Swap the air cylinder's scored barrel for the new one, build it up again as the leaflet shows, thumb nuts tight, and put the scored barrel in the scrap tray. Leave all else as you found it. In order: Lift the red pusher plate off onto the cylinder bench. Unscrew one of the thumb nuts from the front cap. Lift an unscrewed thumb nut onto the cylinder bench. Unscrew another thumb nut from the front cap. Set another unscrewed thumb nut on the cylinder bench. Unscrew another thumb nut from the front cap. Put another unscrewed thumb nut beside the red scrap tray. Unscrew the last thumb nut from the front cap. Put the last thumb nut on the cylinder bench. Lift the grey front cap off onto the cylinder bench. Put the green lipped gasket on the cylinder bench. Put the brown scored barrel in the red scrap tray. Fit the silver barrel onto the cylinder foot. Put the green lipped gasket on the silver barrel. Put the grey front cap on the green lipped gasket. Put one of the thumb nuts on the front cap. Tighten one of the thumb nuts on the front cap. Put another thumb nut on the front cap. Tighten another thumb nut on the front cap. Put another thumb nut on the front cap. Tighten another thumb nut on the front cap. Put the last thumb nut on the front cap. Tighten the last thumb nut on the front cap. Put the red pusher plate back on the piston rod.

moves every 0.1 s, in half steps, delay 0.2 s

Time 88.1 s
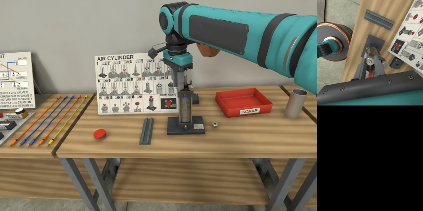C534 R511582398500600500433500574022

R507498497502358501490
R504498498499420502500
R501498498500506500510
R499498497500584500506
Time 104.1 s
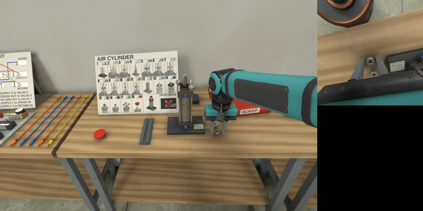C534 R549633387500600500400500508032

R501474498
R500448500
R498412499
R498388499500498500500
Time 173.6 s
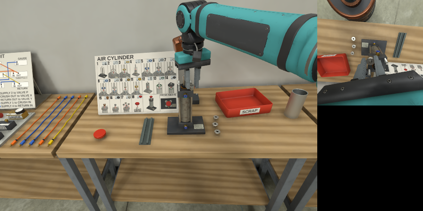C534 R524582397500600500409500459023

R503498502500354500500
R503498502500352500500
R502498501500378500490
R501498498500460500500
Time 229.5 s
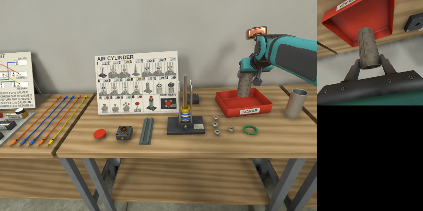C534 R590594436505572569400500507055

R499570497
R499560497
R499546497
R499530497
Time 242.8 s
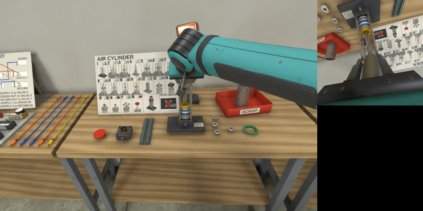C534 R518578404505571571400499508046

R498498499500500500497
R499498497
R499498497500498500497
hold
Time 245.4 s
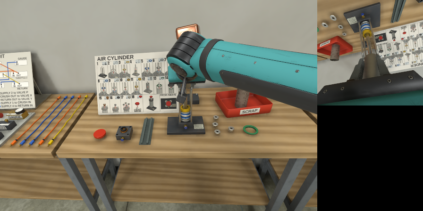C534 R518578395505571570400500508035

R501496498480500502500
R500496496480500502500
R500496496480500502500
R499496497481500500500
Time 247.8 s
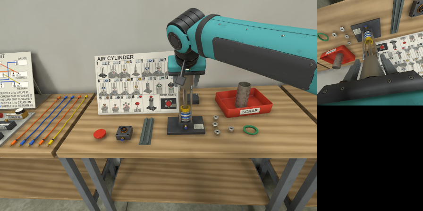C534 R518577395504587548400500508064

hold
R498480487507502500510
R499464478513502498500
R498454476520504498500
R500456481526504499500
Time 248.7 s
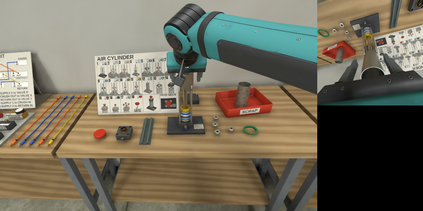C534 R517570392507579561401500511074

R501476505541504494500
R501480503543504495500
R501484503543502495500
R502486501544502493500
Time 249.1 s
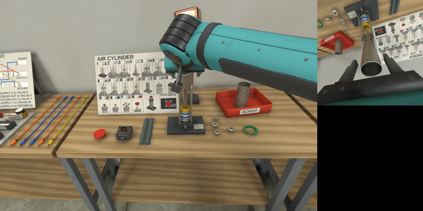C534 R517565393512563577401500515074

R501490503542500492500
R500492500542500492500
R501492498541500494500
R499492497541500494500
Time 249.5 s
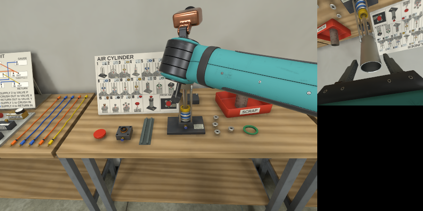C534 R518564394515543589401500516074

R499494497536500494500
R499496497531500495500
R499496497
hold
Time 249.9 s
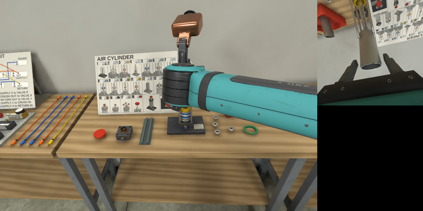C534 R517563393516522596401501516074

hold
hold
hold
R501498498502500501495
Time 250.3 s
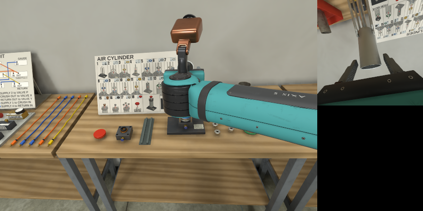C534 R517562393516516597401500516074

hold
R501498498502500501495
hold
R499498497500500500495
hold
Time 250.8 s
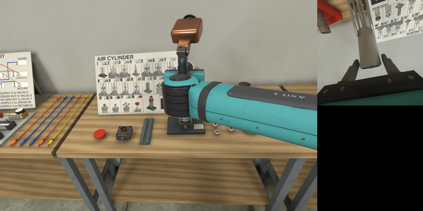C534 R517562393516515598401500516065

R500498496500500500495
hold
R501498498500500500495
R501498498
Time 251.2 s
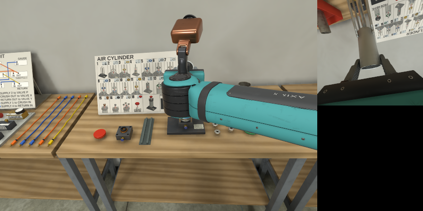C534 R517562393516515598401500516055

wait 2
R500492496
R500486493497500501500
R497478493495500501500
R498476496492500502500
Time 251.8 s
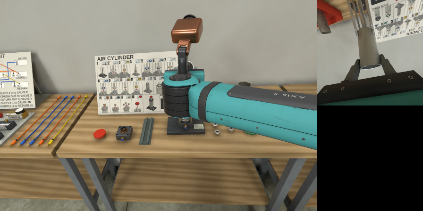C534 R517562393516516597401500516054

R499476502487498502500
R500476504483498501500
R499478509479496504500
R500478512476496505500
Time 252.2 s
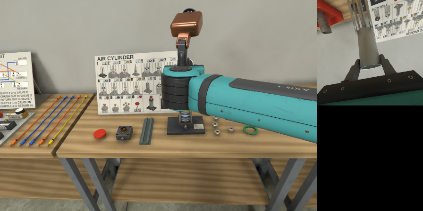C534 R517559393515521597401500516054

R502480515472496504500
R503480518470494503500
R502480520467494504500
R502482520467494504500
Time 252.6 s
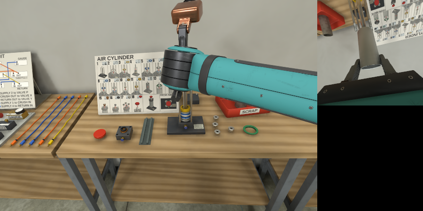C534 R517556396513535593401500514054

R503484523467494504500
R503486523467494504500
R504488525466494503500
R503490523466496503500
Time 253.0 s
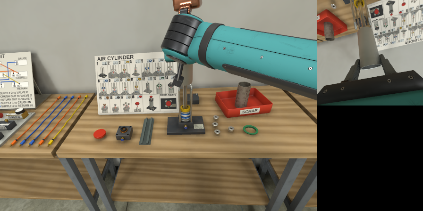C534 R517554399509552585401500510054

R503494523468496502500
R503494518476498502500
R502496513483498501500
hold
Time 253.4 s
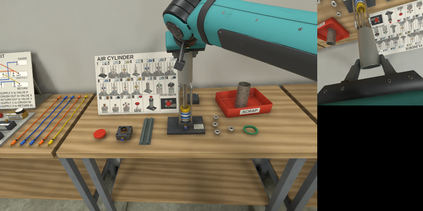C534 R518553404506568574400500508054

hold
hold
hold
R502506497500500500508
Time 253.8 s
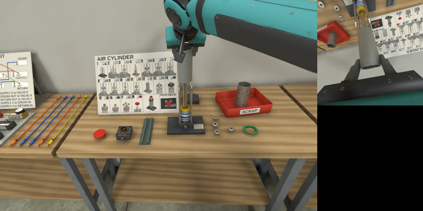C534 R518553405505572570400500507054

R504516498
R504522498
R502524497
R502526497
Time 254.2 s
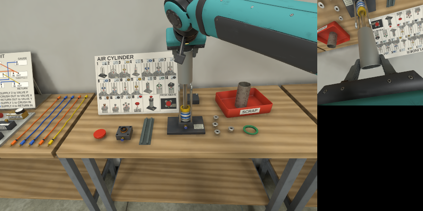C534 R518555405505572569400500507054

R501524498
R501516498
hold
hold
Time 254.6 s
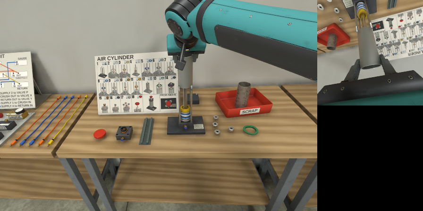C534 R518559405505572569400500507054

hold
R502520497500500500505
R501546498
R501576498
R499594497
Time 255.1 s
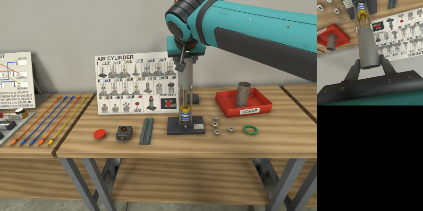C534 R518561405505572569400500507054

R500594496
R500586496
R502566497
R502550497
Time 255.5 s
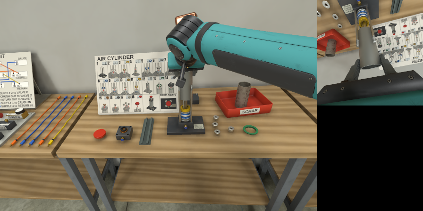C534 R518576405505572570400500507054

R502538497
R501534498
R501536498
R503538499
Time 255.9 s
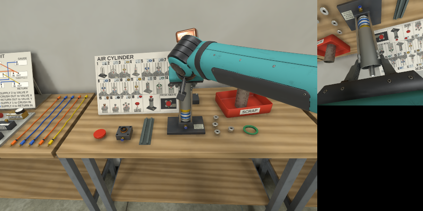C534 R518584405505572570400499507054

R503548499
R502556501
R502560501
R502558501
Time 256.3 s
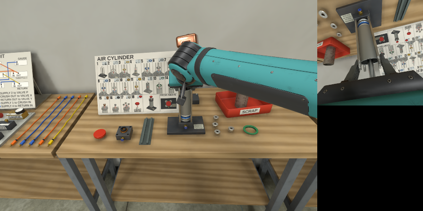C534 R518589404504572569400499507054

R502548501
hold
hold
hold
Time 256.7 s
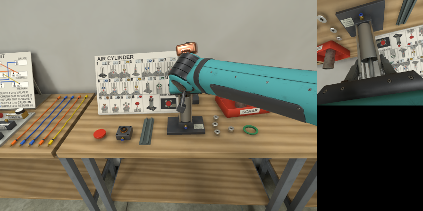C534 R518594404505571570400500507054

hold
hold
hold
R503510502497500501516
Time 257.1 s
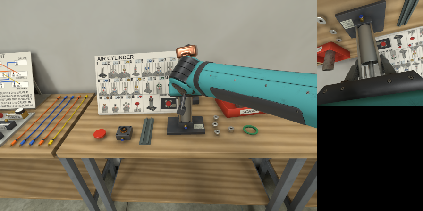C534 R518596404505571570400500507054

hold
R502504501
hold
hold
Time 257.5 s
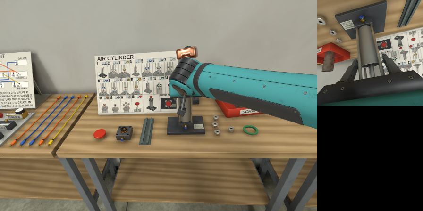C534 R518598405505572569400500507070

hold
hold
R500482484
R499466467
R498446448497498501500
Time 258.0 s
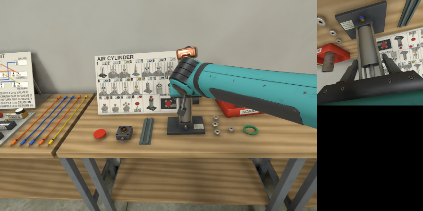C534 R518598405505572569400500507070

R498438436495494501500
R507436430486486501500
R522442424481480500500
R545460432475474499500
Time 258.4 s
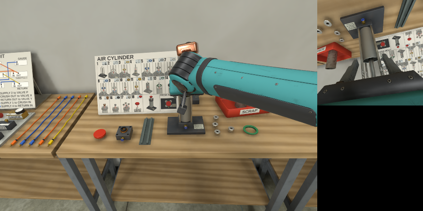C534 R518590397504573568400500505070

R568480440473472498500
R588506457472470497500
R602526470470470496500
R608542483470468496500
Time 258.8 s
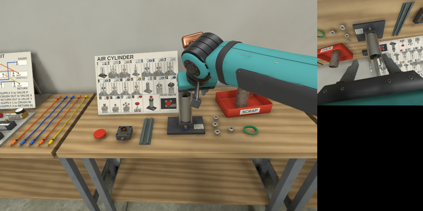C534 R525584387496582558400500492070

R612554492469468493500
R611562501468466491500
R611566505469466489500
R610568510468466488500
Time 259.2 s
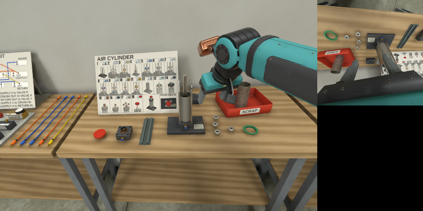C534 R543591384489590541403500474070

R611570512469466486500
R610572514470466484500
R609574516471468483500
R606574517472468481500
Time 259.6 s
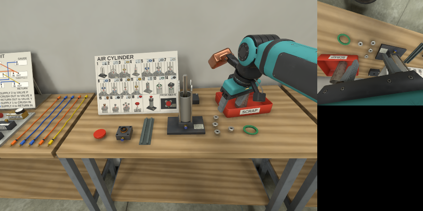C534 R560602385488597523410499456070

R601570518475470480500
R586560516478474482500
R568546515483478485500
R542528508488486488500
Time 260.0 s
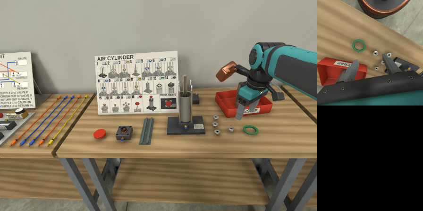C534 R577614388494600507419499441070

R521514503
hold
hold
hold
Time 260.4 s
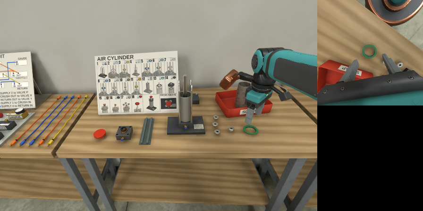C534 R584619390499600500424500435070

hold
hold
R501520498
R502544497
R502566497
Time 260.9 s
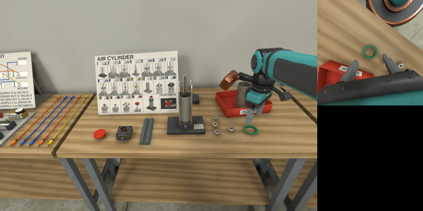C534 R584619390500600500424500435070

R499572497
R499564497
R499550497
R499530497
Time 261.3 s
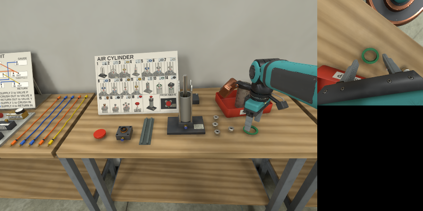C534 R584630390500600499424500435070

hold
hold
R501498498502500501497
R501498498
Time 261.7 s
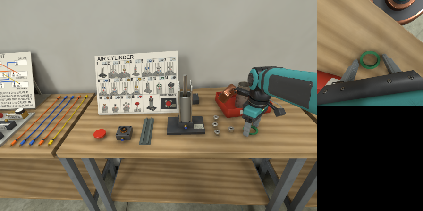C534 R584634390500600500424500435070

R501498498500500500497
R501498498500500500500
R500498500500500500497
hold
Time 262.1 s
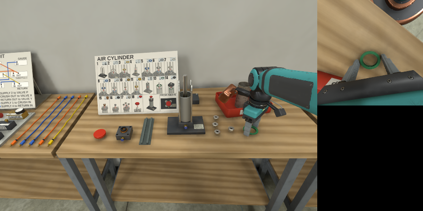C534 R584634390500600500424500435064

R499498497500500500497
R499498497
R499498497500500500497
hold
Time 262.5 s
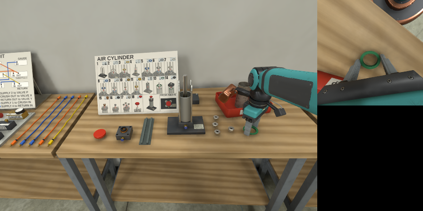C534 R584634390500600500424500435058

R501498498500500500497
hold
R501498498500500500497
hold
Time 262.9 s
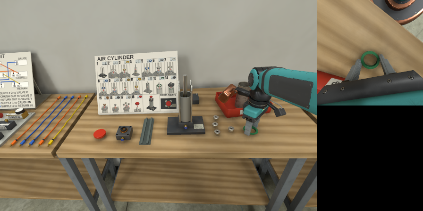C534 R584634390500600500424500435052

R498498499500500500497
hold
R498498499500500500497
hold
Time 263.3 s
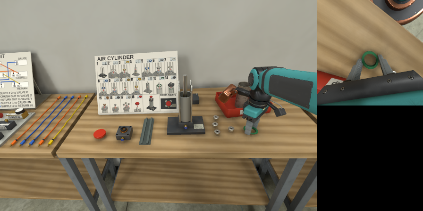C534 R584634390500600500424500435046

R501498498500500500497
hold
R501498498502500501497
hold
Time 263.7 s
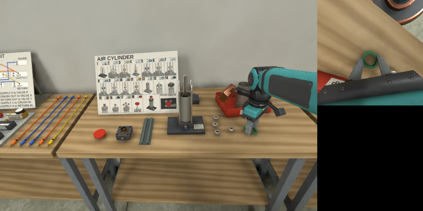C534 R584634390500600500424500435041

R499498497500500500497
hold
R501500498500500500497
hold
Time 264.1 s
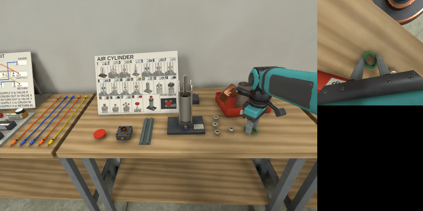C534 R584634390500600500424500435036

R501500498500500500497
hold
R500498500501500498497
hold
